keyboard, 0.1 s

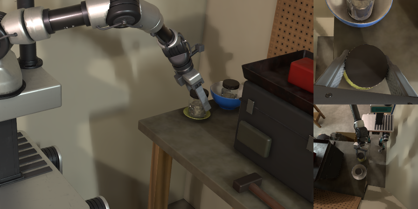R 224 874 1671, 45 87 21, 44 -1 -90, 69. Camera 931, 3 47 88, 100 -7 0

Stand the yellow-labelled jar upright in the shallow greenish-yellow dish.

> r2 w1 x10
